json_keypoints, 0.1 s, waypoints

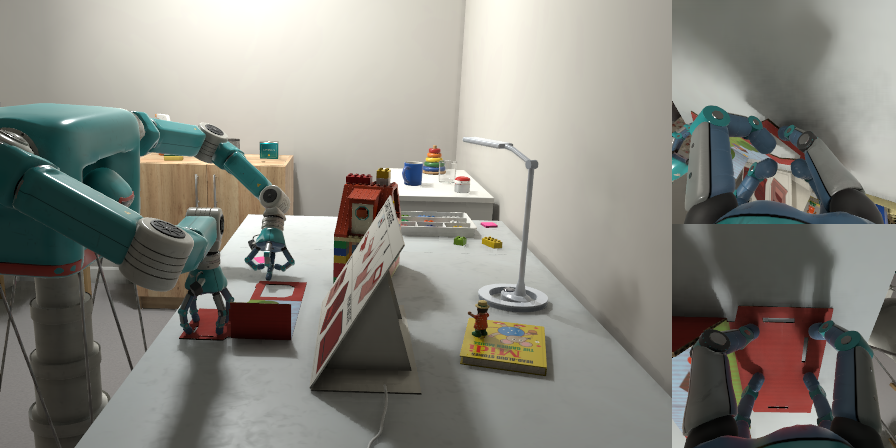R 333 -49 15, 0 0 -100, -72 69 0, 72, tips 0 -43 123, 43 0 123, 0 42 123, -43 0 123. L 414 285 12, 0 -57 -82, 1 82 -57, 6, tips 0 0 123, 19 0 91, 0 -19 91, -19 0 91. Base. Camera 645 -1297 538, -4 97 -23, 100 4 2
{"right": {"points": [333.1, -48.6, 135.3, 366.1, -80.3, 15.3, 299.6, -16.8, 15.4], "thumb": [0.0, -43.1, 122.9], "index": [43.4, 0.0, 123.4], "middle": [0.0, 42.2, 123.3], "ring": [-43.0, 0.0, 123.2]}, "left": {"points": [414.5, 353.6, 110.6, 414.0, 295.2, 5.0, 413.9, 274.0, 19.9], "thumb": [0.0, 0.3, 123.0], "index": [19.3, 0.0, 91.3], "middle": [0.0, -19.0, 91.2], "ring": [-19.4, 0.0, 91.0]}, "base": [0.0, 0.0, 0.000]}

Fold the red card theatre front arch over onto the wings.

{"right": {"points": [331.7, -51.2, 125.8, 364.5, -82.8, 5.6, 298.4, -18.6, 6.0], "thumb": [0.0, -42.9, 122.9], "index": [46.4, 0.0, 125.0], "middle": [0.0, 42.4, 122.9], "ring": [-40.4, 0.0, 122.9]}, "left": {"points": [415.0, 353.4, 110.0, 414.4, 295.6, 4.0, 414.3, 273.4, 19.6], "thumb": [0.0, 0.3, 123.8], "index": [19.4, 0.0, 91.2], "middle": [0.0, -19.1, 91.1], "ring": [-19.2, 0.0, 91.0]}, "base": [-0.3, 0.0, 0.001]}
